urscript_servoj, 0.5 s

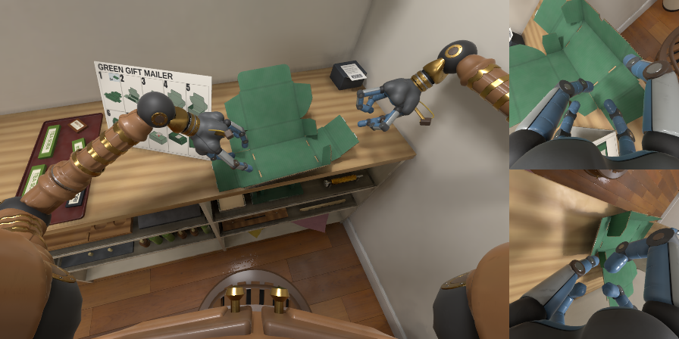R joints 67 78 -88 86 115 -84 -59, 673 -366 134, -8 59 -80, 26 79 56, 15, tips 0 0 178, 35 0 133, 0 34 132, -34 0 132. L joints 65 56 -89 132 71 -72 80, 556 58 132, 21 -63 -74, -95 -31 0, 123, tips 0 83 184, 15 0 179, 0 -59 186, -43 0 178. Torso joints 324. Base. Head 1 57. Camera 106 0 705, 54 1 -84, 2 -100 0
servoj([1.1720, 1.3688, -1.5371, 1.5092, 1.9996, -1.4703, -1.0321]) # right
rq_move(236) # right
set_thumb([0.000, 0.000, 0.178]) # right
set_index([0.035, 0.000, 0.133]) # right
set_middle([0.000, 0.034, 0.132]) # right
set_ring([-0.034, 0.000, 0.132]) # right
servoj([1.1365, 0.9714, -1.5512, 2.3051, 1.2377, -1.2484, 1.3890]) # left
rq_move(94) # left
set_thumb([0.000, 0.083, 0.184]) # left
set_index([0.015, 0.000, 0.179]) # left
set_middle([0.000, -0.059, 0.186]) # left
set_ring([-0.043, 0.000, 0.178]) # left
set_torso([0.324])
set_base([0.000, 0.000, 0.0000])
set_head([0.0201, 0.9993])

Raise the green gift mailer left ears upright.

set_index([0.035, -0.001, 0.132]) # right
servoj([1.1371, 0.9708, -1.5520, 2.3048, 1.2372, -1.2480, 1.3881]) # left
rq_move(0) # left
set_thumb([0.000, 0.131, 0.166]) # left
set_index([0.014, 0.000, 0.179]) # left
set_middle([0.000, -0.092, 0.184]) # left
set_ring([-0.047, 0.000, 0.179]) # left
